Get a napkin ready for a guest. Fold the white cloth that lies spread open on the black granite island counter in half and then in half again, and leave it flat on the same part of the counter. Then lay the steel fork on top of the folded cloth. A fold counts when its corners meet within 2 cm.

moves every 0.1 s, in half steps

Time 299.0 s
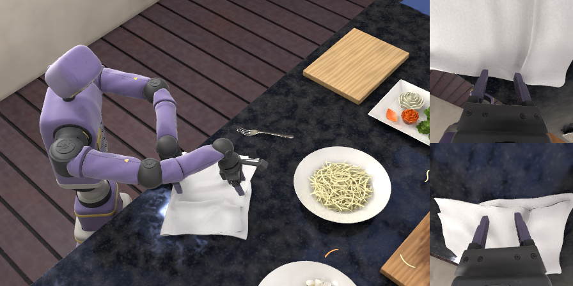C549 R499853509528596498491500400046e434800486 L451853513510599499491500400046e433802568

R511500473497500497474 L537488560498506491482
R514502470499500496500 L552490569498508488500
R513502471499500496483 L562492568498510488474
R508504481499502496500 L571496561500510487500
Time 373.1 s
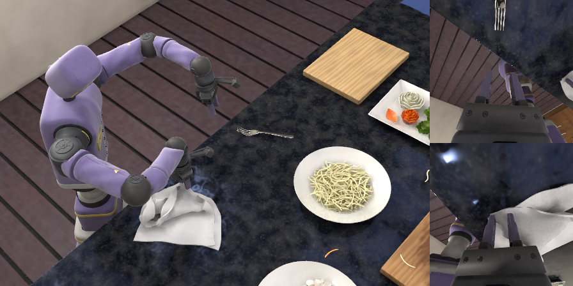C549 R454858518505600502554500416028e427797468 L478836577517598496476500403031e425793614

R492450506
R494456505
R497470503
R497486500
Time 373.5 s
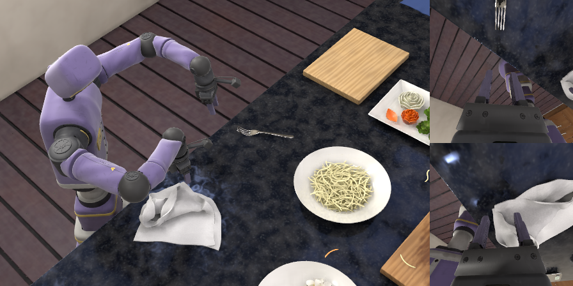C549 R453850519505600502554499416044e427792468 L478836577517598496476500403031e425793614

R497494500
hold
hold
hold
R489502493500490500503
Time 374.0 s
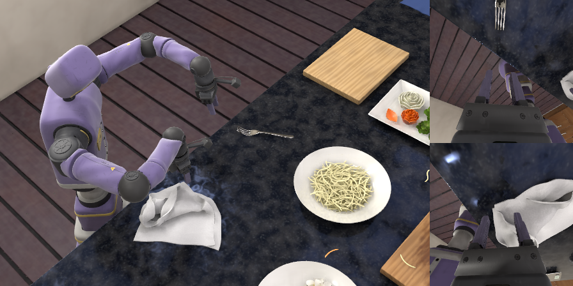C549 R453849519505600502555499416044e426792468 L478836577517598496476500403031e425793614

R480506488500478500492
R476516486500474500500
R476528486500474500500e493508488
R482540491500484500500
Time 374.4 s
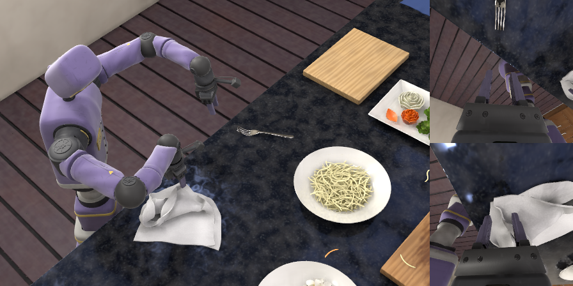C549 R448854516504600503569499428036e424794465 L478835577517598496476500403031e425793614

R492544496
R497538500
R498526501
R497514500
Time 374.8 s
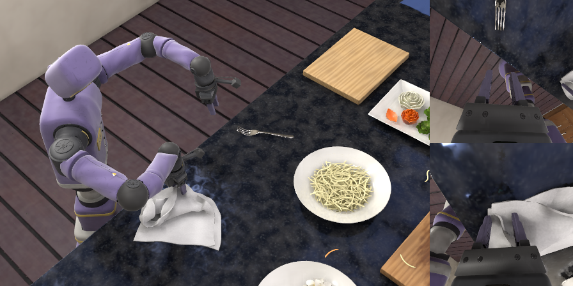C549 R448862516504600503570499428036e425798465 L478836577517598496476500403031e425793614

hold
hold
R497498500500500500484
R498498501
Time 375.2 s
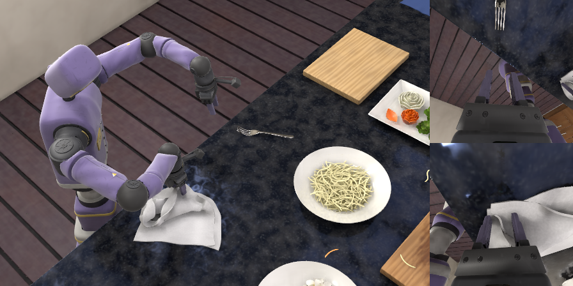C549 R448862516504600503570499428028e425798465 L478836577517598496476500403031e425793614

hold
hold
R497498500500500500489
hold
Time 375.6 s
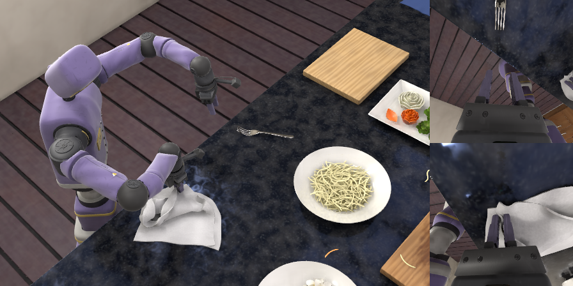C549 R448862516504600503570500428008e425798465 L478836577517598496476500403031e425793614

hold
R498500501500500500495
hold
hold
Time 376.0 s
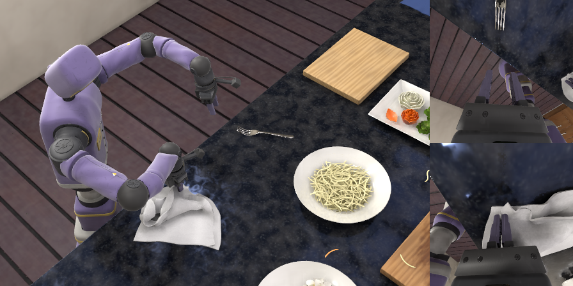C549 R448862516504600503570500428002e425798465 L478836577517598496476500403031e425793614

hold
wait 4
R502484499
R507468496
R515454493500506500500
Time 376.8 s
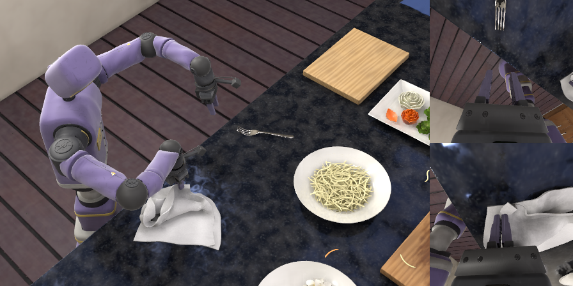C549 R450858515504600503569500428002e425796465 L478836577517598496476500403031e425793614

R520446489500510500500
R526442484500514500500
R531442477500518500500
R533446470499522498500
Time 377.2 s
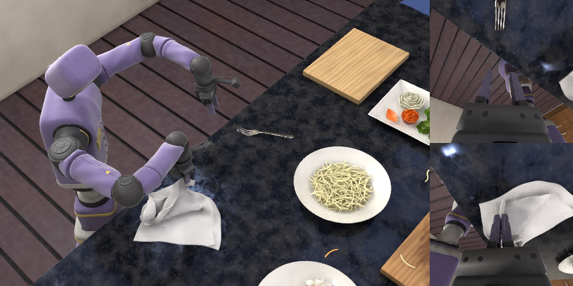C549 R457845511504600503560500420002e423791464 L478836577517598496476500403031e425793614

R532454463499524498500
R533464455500526500500
R532476448500528500500
R531490443502530499500
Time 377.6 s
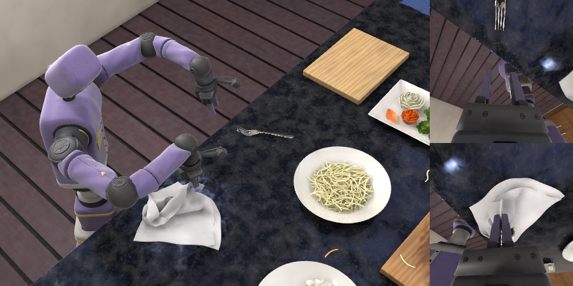C549 R464838500505600503542501409002e421789461 L478836577517598496476500403031e425793614

R528498440504532499500
R523504437507532499500
R520508437508532501500e487504487
R516514438510532500500
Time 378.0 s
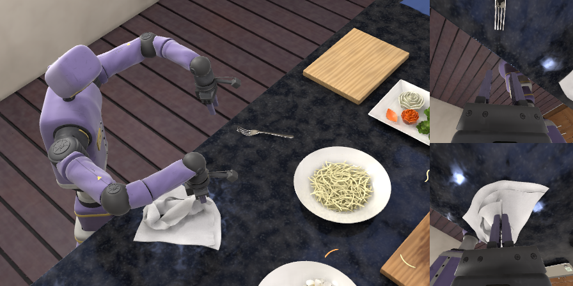C549 R470839486505599509518508402002e417790457 L478836577517598496476500403031e425793614

R511522441510532497500
R508528450510528497500
R506530456507524496500
R502528467507518496500
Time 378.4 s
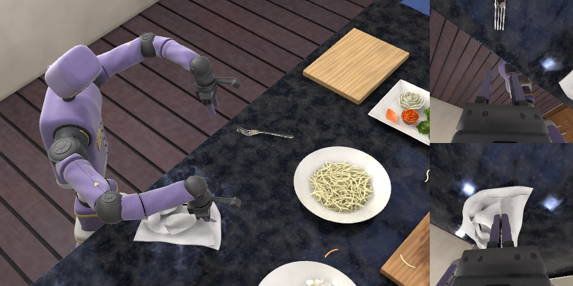C549 R472846475510598515498515401002e413794453 L478836577517598496476500403031e425793614

R501522479506514498500
R498512488
hold
hold
hold
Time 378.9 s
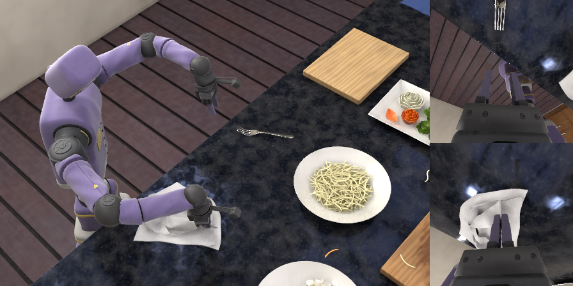C549 R472848473511598516494517402002e412795452 L478836577517598496476500403031e425793614

hold
hold
R497496505
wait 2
R495498504
hold
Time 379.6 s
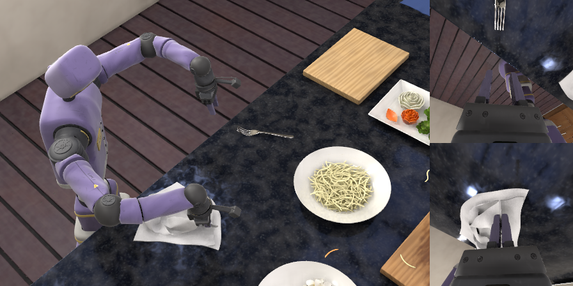C549 R472848473511598516494517402002e412795452 L478836577517598496476500403031e425793614

hold
L484500474500498500500
L470500445500496503505
L460500427501496504500
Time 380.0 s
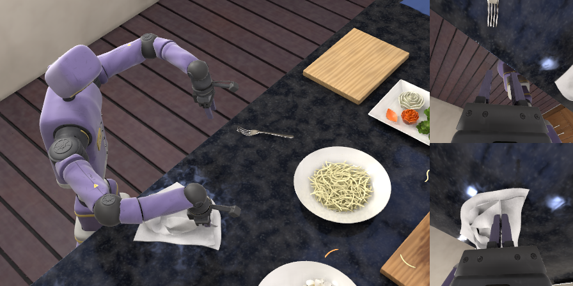C549 R472848473511598516494517402002e412795452 L475836571516599496477500403031e426793612

L454502416500496503503e522492458
L451504413500498503500
R497498503 L450506414
L448506416
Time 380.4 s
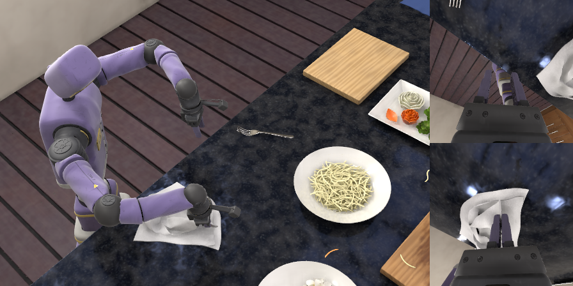C549 R472848473511598516494517402002e412795452 L465837552514599497479501402034e430792602

L447508417498502501503
L448514418498510501500
L448518421498516501504
L451518431498518501500e508504444
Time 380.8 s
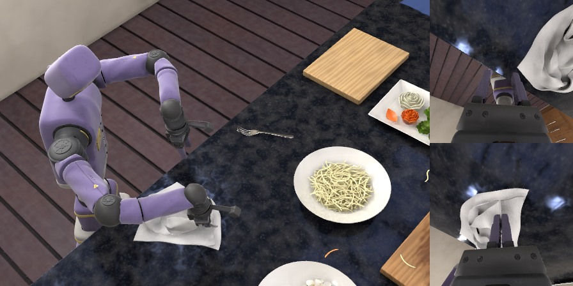C549 R472848473511598516494517402002e412795453 L454840533514599496473500404038e434793590

L456518440500520500500
L463514452500518500500
L472512466498514501500
L483506483497508500500
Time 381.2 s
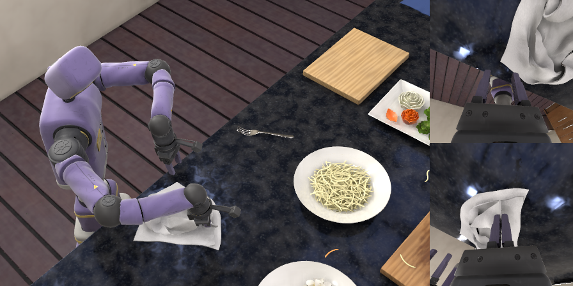C549 R472848473511598516494517402002e412795453 L447843522513599495461501408038e434794580

hold
hold
hold
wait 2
L497500505
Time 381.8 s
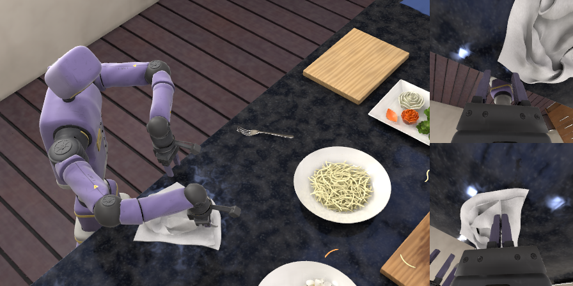C549 R472848473511598516494517402002e412795453 L446844521513599494460500408038e434794580

L498500507
hold
L497498503
hold
hold
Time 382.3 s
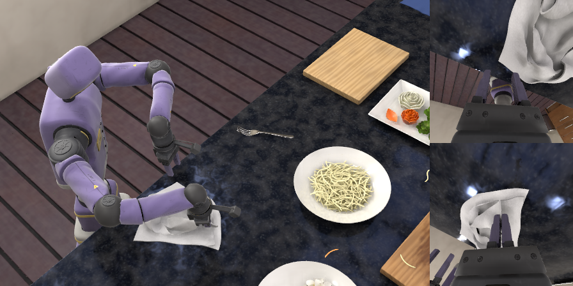C549 R472848473511598516494517402002e412795453 L446844522513599494460500408038e434794581

R497500497502510499500
R496502493504520499500
R497504490504526499500
R497506487504530499500
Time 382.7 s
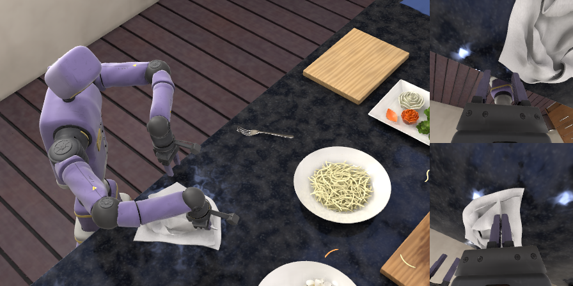C549 R473849471514598517479520404002e411796451 L446844522513599494460500408038e434794581

R495510488506530501500
R495512488506530501500
R495512488504532499500
R494512489506532498500
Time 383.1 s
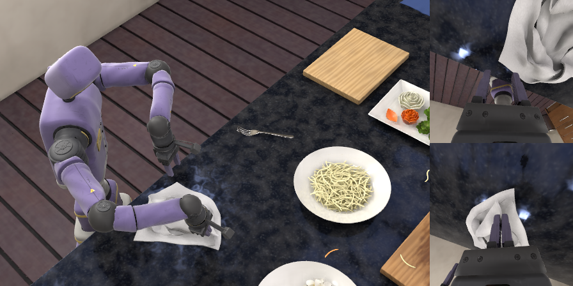C549 R472852468519597517456524413002e408797450 L446844522513599494460500408038e434794581

R492516491506530498500
R491518492506528498500
R492518494506524498500
R492516494504522499500
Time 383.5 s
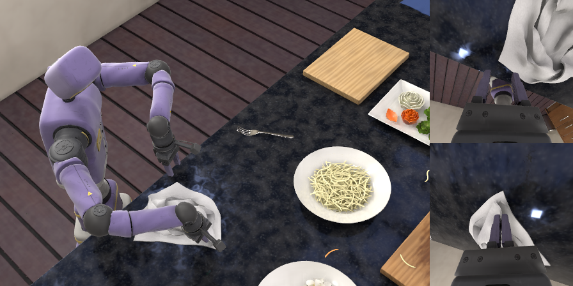C549 R471857465524596518440529425002e405799448 L446844522513599494460500408038e434794581

R492514496503518497500
R493510498503514497500
hold
hold
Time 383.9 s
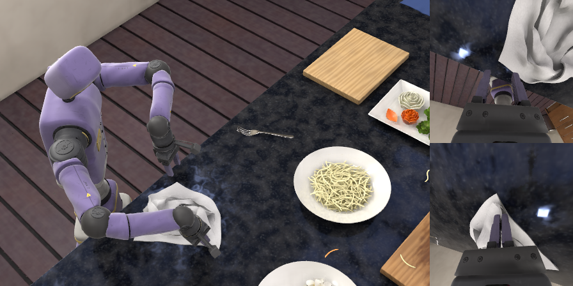C549 R470859465526595517434531431002e404800447 L446844522513599494460500408038e434794581

hold
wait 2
R497504500503500497500
R497510497505500493514
R497506497503502495512
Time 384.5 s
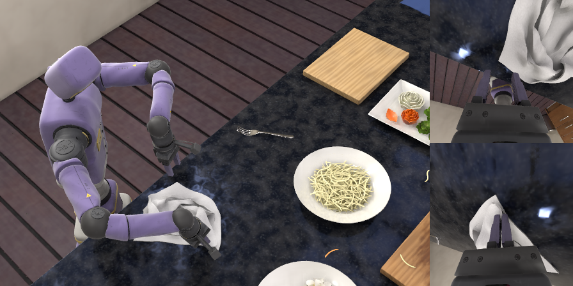C549 R471860464528594519435533431006e403800447 L446844522513599494460500408038e434794581

R497498500502500499523
R493494498
R488490495498500501514
R485484491
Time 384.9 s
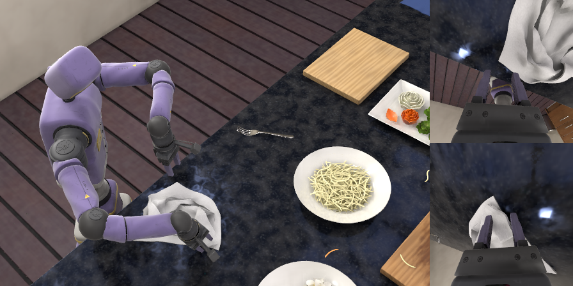C549 R470860463528594520435534432032e402800446 L446844522513599494460500408038e434794581

R484478490
R482464491
R482452491500500500503 L501498507500500500503
R489442496 L514490533500496500500
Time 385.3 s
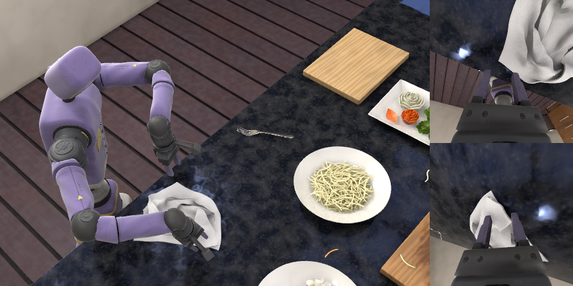C549 R466852460528594519435534432035e397798444 L446844522513599494460500408038e434794581

R497436503 L530484561500492500496
R499440508 L539482579500490500500
R499450514498498501500 L542482585500490500492
R496462532492488506500 L542482585500490497500
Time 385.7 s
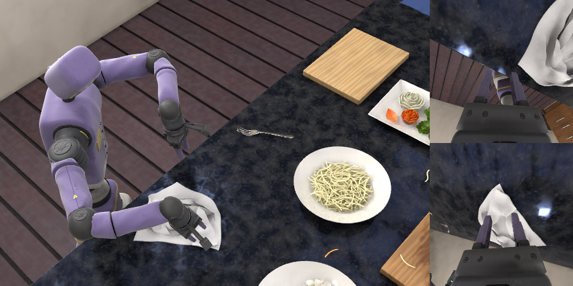C549 R466840461528594519435533431035e397796444 L455840538513599495466499406033e433793595

R492474553486480509505e534478516 L538482580500492497500e494498531
R491482564485476510500 L535486570500494497500e486492543
R489488569485472513500 L528490562499496496500
R489490571483470511497 L526490556499496496500
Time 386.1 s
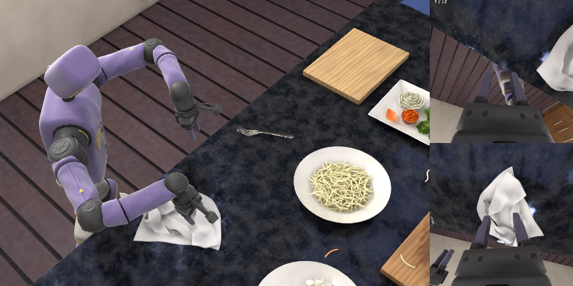C549 R465835474517598512447520417040e404792448 L463837553515599495470500404033e429792606

R489492574485470510500 L527490555500496497503
R484498578486470509500e548480536 L533494561502496499500
R478502583488468507500 L535496567502494499500
R468508586489468506500 L536498569500494500496
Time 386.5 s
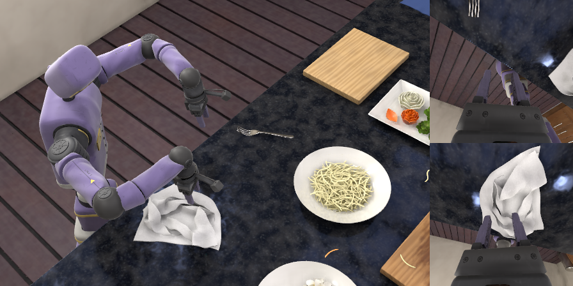C549 R462835491509600504468506406037e414788455 L471836566517599495474500403036e426792612

R458514587491468505500 L535498564
R452520584493470504500 L527498548502498499500
R449528576495474504500 L517498530500498497500
R453540559500480503500 L507498515
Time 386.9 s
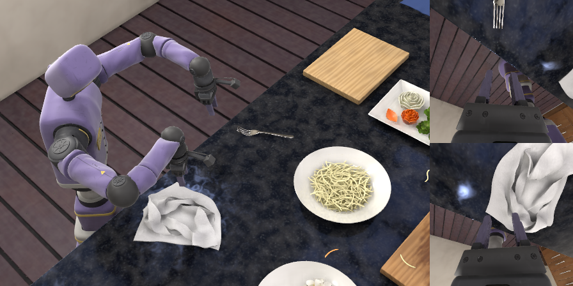C549 R453840510505600498490499401037e422788462 L478836577517598495476499403031e425793614

R462548542501484502500
R468546527503490500500
R476536518503494500500
R486520509
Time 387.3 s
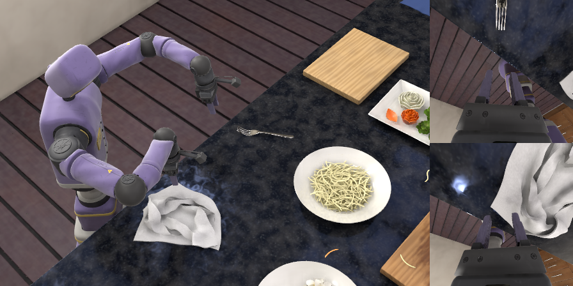C549 R447849517505600499499499400037e425792465 L478836578517598495476500403031e425793614

hold
hold
hold
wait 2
R497500497 L496498498
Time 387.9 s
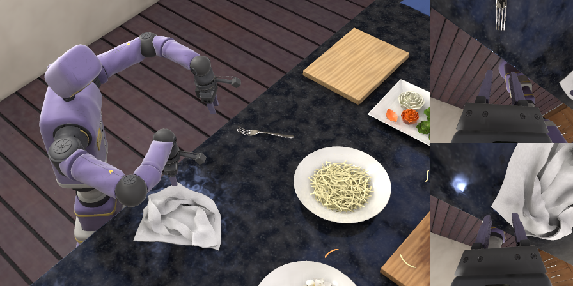C549 R446850517505600500499500400037e425793465 L478836578517598495476500403031e425793614

hold
L496498498
hold
hold
R496520498500500500504e504504505
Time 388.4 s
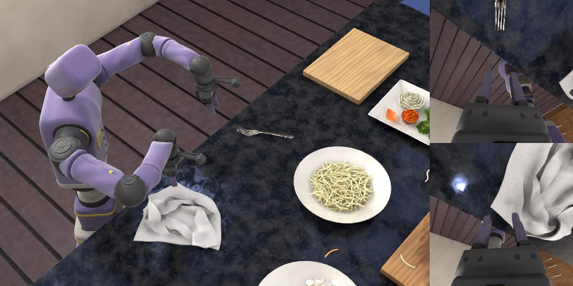C549 R446850517505600500499500400037e425793465 L478836578517598495476500403031e425793614

R494542499
R494546499
R497542500502500499497
R497534500
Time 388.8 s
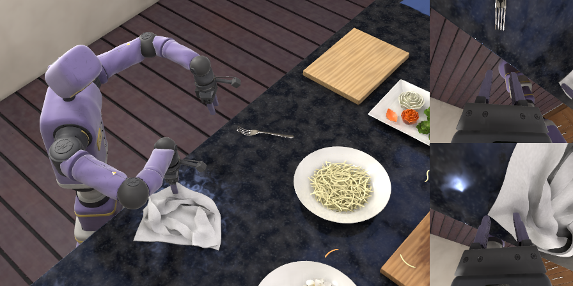C549 R446860517505600500499500400041e425797466 L478836578517598495476500403031e425793614

R497524500
R497512500
hold
R497504500500500500494
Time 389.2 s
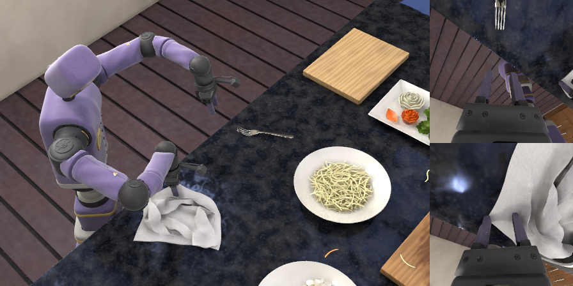C549 R446863517505600500499500400038e426799466 L478836578517598495476500403031e425793614

hold
hold
hold
R496504501500500500492
R497504503
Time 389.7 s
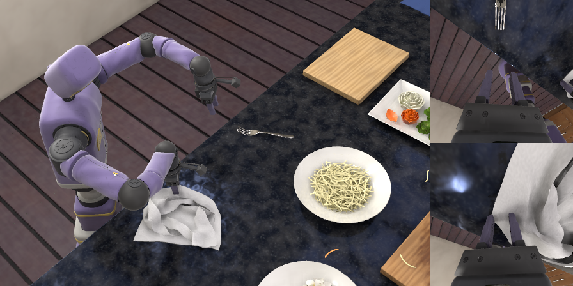C549 R446863517505600500499500400025e426799466 L478836578517598495476500403031e425793614

R497504503500500500493
R498504504
R498504504500500500492
R497504505
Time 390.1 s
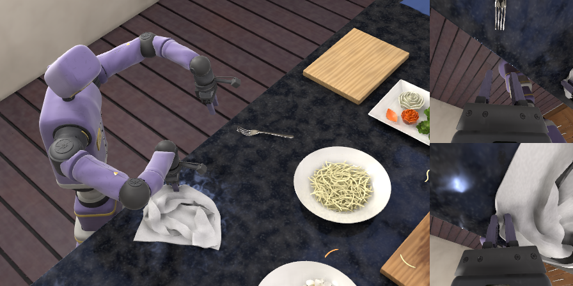C549 R446863518505600500499500400011e426799467 L478836578517598495476500403031e425793614

R495504504500500500496
R495504504
R498504504500500500495
R498504504
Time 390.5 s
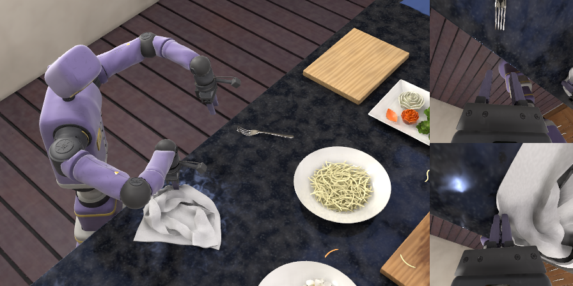C549 R446863518505600500499500400002e427799468 L478836578517598495476500403031e425793614

hold
R497504503
hold
R496502501
R497500500
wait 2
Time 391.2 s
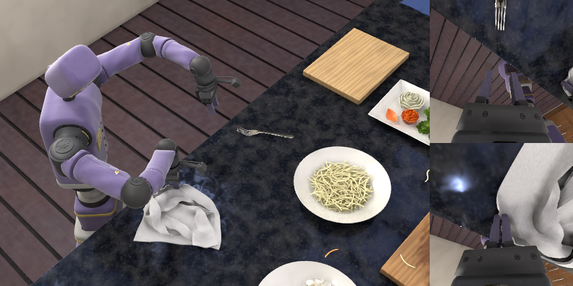C549 R446863519505600500499500400002e427799468 L478836578517598495476500403031e425793614

R501486502
R508472504
R517458502499498498500
R525448502499496498500
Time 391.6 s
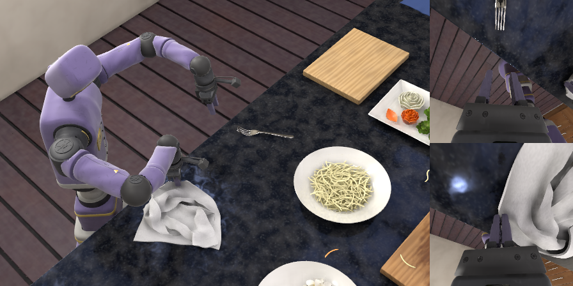C549 R448857519505600500500500400002e427796468 L478836578517598495476500403031e425793614

R530446501500494500500
R534446500500492500500
R536444496500490500500
R535446489499488498500
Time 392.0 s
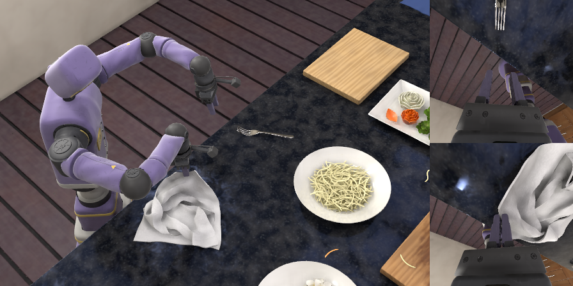C549 R456845519505600500506500400002e427791470 L478836578517598495476500403031e425793614

R534448482500486497500
R536450478500486497500
R535454471500486497500
R534460466499484496500
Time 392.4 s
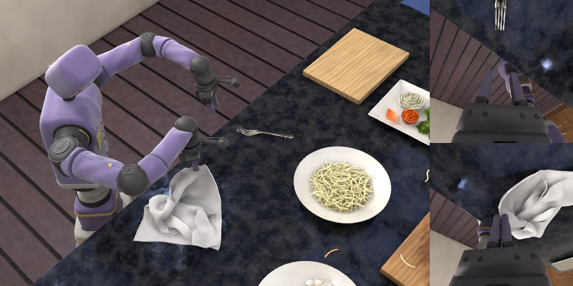C549 R465834514506600501517500401002e426787469 L478836578517598495476500403031e425793614

R529468463501486494500
R523474462501488494500
R519482466499490496500
R512488474500492497500
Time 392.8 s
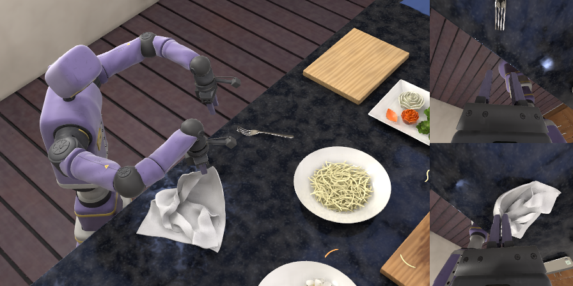C549 R471828506509600502526500403002e425786467 L478836577517598495476500403031e425793614

R504494486
R499498496
hold
hold
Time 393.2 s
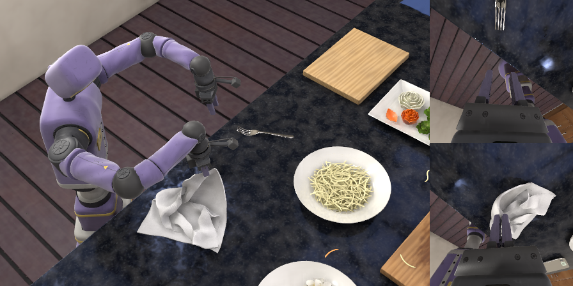C549 R472828504510599503528500404002e424786466 L478836578517598495476500403031e425793614

hold
hold
hold
R496498501
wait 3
R511502494500498497500
R525504487501496494500
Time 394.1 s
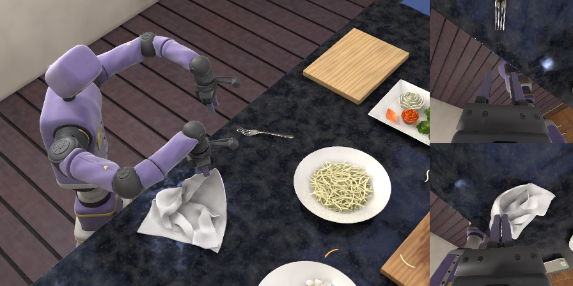C549 R473828503511599503528500404002e424786467 L478836578517598495476500403031e425793614

R537510482502494493500e507502512
R541514477502492493500e513508515
R537520472501492492500e510518510
R529528466502492490500e506522501
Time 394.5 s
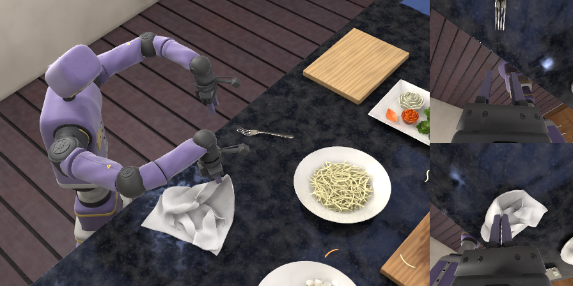C549 R482831498515599505533500406002e426788468 L478836578517598495476500403031e425793614

R519536463502490493500e498522494
R509540464501490494500
R505542465502492496500
R501542463502494496500
